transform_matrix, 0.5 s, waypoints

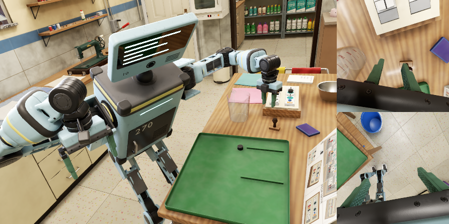R 380 -359 337, 0 0 -100, 0 -100 0, 110. L 353 537 114, 0 0 -100, 100 -5 0, 41. Base. Camera 972 -484 757, -73 49 -48, 62 77 -16
right matrix: 1.000 -0.001 -0.002 0.380 -0.001 -1.000 -0.002 -0.359 -0.002 0.002 -1.000 0.337; gripper: 0.110
left matrix: 0.047 0.999 0.004 0.353 0.999 -0.047 0.005 0.537 0.005 0.004 -1.000 0.114; gripper: 0.041
base: 0.000 0.000 0.000

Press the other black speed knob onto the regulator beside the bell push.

left matrix: 0.394 0.919 0.007 0.374 0.919 -0.394 0.000 0.347 0.003 0.006 -1.000 0.101
